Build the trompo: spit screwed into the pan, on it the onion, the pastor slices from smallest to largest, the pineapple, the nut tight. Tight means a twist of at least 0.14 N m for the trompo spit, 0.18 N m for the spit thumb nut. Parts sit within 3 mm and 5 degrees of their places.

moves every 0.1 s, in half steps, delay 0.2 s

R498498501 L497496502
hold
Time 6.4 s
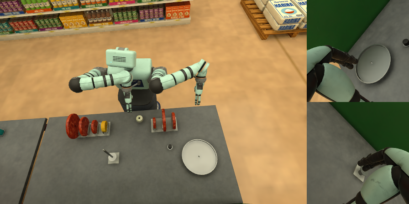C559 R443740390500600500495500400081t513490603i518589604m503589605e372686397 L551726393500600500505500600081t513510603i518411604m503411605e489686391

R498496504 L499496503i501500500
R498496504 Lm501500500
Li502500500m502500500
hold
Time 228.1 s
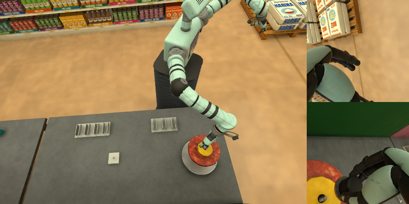C559 R557733317500600500418500442023t513520605i520555605m505555606e517665370 L675703525499580560420464547075t513504604i520417606m505417605e635662581

R498506504501486497500
R498500504
hold
hold
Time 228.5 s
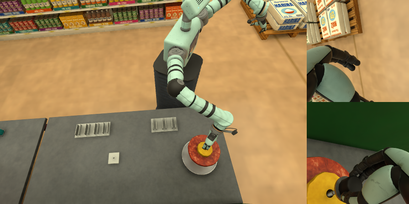C559 R559736318500600500431500428023t513520605i520555605m505555606e513666370 L674703525499580560420464547075t513504604i520417606m505417605e635662581

R498498501
R498502501
R498508501
R498514501
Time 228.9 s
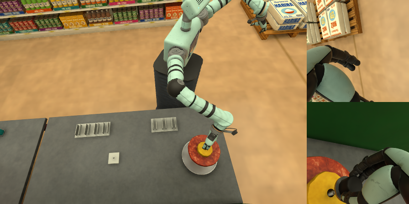C559 R559736318501600500431501428023t513520605i520555605m505555606e513666370 L675703525499580560420464547075t513504604i520417606m505417605e635662581

R499516503
R499516503497500499500
R498514501
R497510502
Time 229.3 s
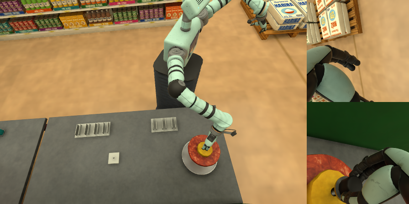C559 R559740318501600500431500428023t513520605i520555605m505555606e514667369 L674703525499580560420464547075t513504604i520417606m505417605e635662581

R497506502
hold
hold
R499496503
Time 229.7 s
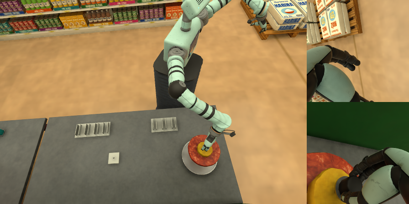C559 R559743317501600499431500428023t513520605i520555605m505555606e515668369 L674703525499580560420464547075t513504604i520417606m505417605e635662581

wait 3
R498498501502500499500
hold
R498500501503500501500
R499502503
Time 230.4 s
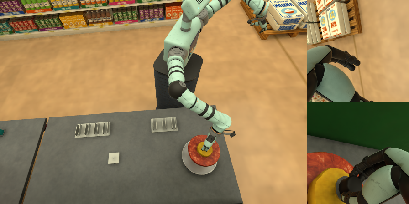C559 R559743317501600500431501428023t513520605i520555605m505555606e515668369 L674703525499580560420464547075t513504604i520417606m505417605e635662581

R499504503
R497504502
R497502502
hold
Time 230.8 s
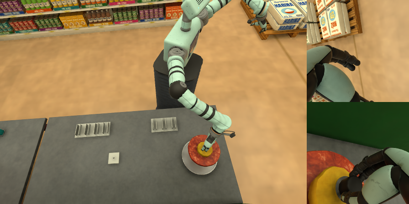C559 R559744317501600501431501428023t513520605i520555605m505555606e516669369 L674703525499580560420464547075t513504604i520417606m505417605e635662581

R499500503
hold
hold
hold
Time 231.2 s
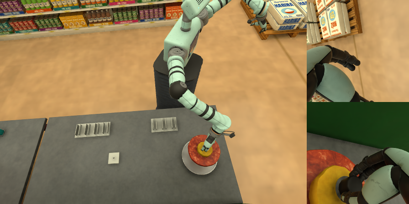C559 R559745318501600501431501428023t513520605i520555605m505555606e516669369 L674703525499580560420464547075t513504604i520417606m505417605e635662581

R497506502
R497514502
R498508501
hold
R497498502500508500500
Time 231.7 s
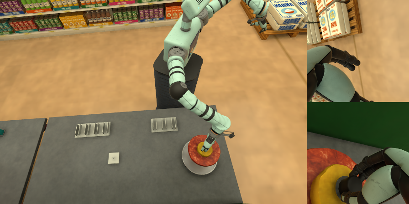C559 R559747317501600501431501428023t513520605i520555605m505555606e517670368 L674703525499580560420464547075t513504604i519417606m505417605e635662581

R497500502500518500500
R498500501500536500500t500515497i499492498
R498498501500556500500
R497498502500566500500
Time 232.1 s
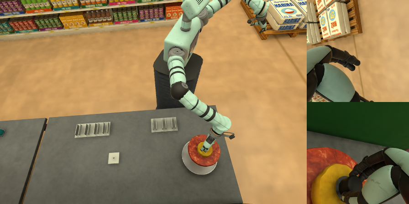C559 R559747318501600501426502433023t513520605i520555605m505555605e518670368 L674703525499580560420464547075t513504604i520417606m505417605e635662581

R497500502500570500500
R497498502500570500500
R497498502500570500500
R497498502500570500500
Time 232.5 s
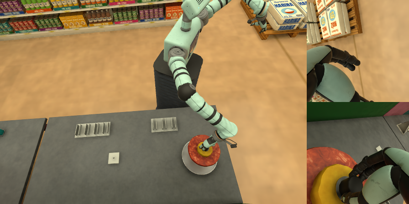C559 R559747317502600501403502474023t511519605i520554605m505555605e528674368 L675703525499580560420464547075t513504604i520417606m505417605e635662581

R498498504498566501500t504515496i498494498
R498498504499550503500
R498498504500530500500t503512498i499495499m500494498
R497498502500514500500t500504499i500498499m500498499
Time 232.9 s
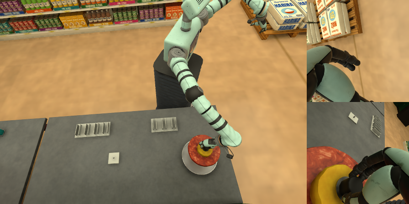C559 R559747318502600499404502527023t511519605i520554605m505555605e539681368 L674703525499580560420464547075t513504604i519417606m505417605e635662581

R497498502t499499500i501500500m500501500
Rt499499500i500501500m500501500
Rt500498500i500502500m500502500
Rt500498500i500502500m500503500
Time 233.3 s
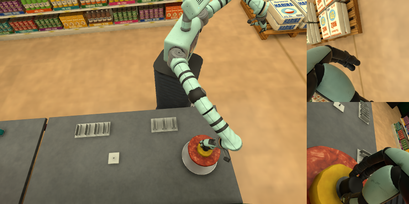C559 R559747318502600500409502540025t511518605i520555605m505556606e542684369 L674703525499580560420464547075t513504604i520417606m505417605e635662581

Rt500495500i500506500m500507500
Rt501494500i500509500m500509500
Rt502496500
Rm501503500
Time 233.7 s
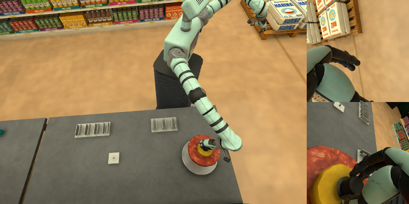C559 R559748317501600500408502540031t511515605i520558605m505560606e542684369 L675703525499580560420464547075t513504604i520417606m505417605e635662581

Rt501500500
hold
R498496504499498498500
R497496502498484494500
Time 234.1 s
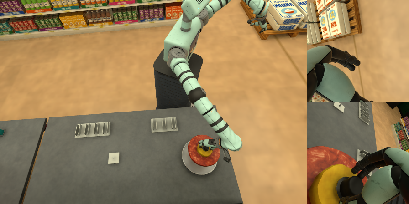C559 R559748318501600500408502540042t512512605i520566605m505566606e542684369 L674703525499580560420464547075t513504604i520417606m505417605e635662581

R494496502495466486500
R492496503496440476500
R494494502498416465500
R496494501502404464500
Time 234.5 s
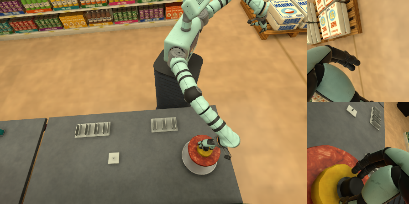C559 R558748317509600498403509521042t512512605i520566605m506566606e535680368 L675703525499580560420464547075t513504604i520417606m505417605e635662581

R496494498507402471500
R499496496507400483500
R503496498504396492500
R504496499502394496500
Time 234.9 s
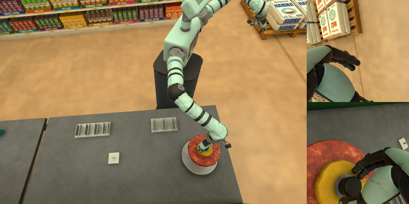C559 R558747317527595516418532453041t512512605i520566605m506566606e514673368 L674702525499580560420464547075t513504604i520417606m505417605e635662581

R504496499502394499500
R501498502500396500500
R501496502500402500500
R498496501500424500500
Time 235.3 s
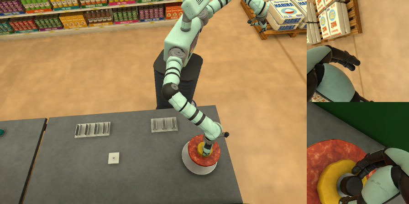C559 R559747317508594534478534409041t512512605i520566605m506566606e506672369 L675703525499580560420464547075t513504604i519417606m505417605e635662581

R500498500499450498500t500503500i500497500m500496500
R499498503500476500500t500506500i500495500m500494500
R499496503500494500500m500494500
Rt500505500i500495500m500499500
